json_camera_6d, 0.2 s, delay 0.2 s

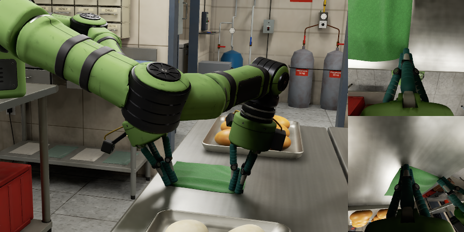R 127 141 925, -21 94 25, -65 6 -76, 4. L -10 129 952, 41 91 11, 27 0 -96, 4. Camera 353, 3 -97 -22
{"right": {"position": [0.127, 0.141, 0.925], "rotation": [0.733, 0.328, -0.596, -0.646, 0.059, -0.761], "gripper": 0.004}, "left": {"position": [-0.010, 0.129, 0.952], "rotation": [0.874, -0.421, 0.244, 0.268, -0.003, -0.963], "gripper": 0.004}}

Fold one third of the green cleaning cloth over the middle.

{"right": {"position": [0.132, 0.117, 0.931], "rotation": [0.732, 0.328, -0.597, -0.646, 0.057, -0.761], "gripper": 0.003}, "left": {"position": [-0.007, 0.105, 0.959], "rotation": [0.876, -0.415, 0.246, 0.272, 0.003, -0.962], "gripper": 0.006}}
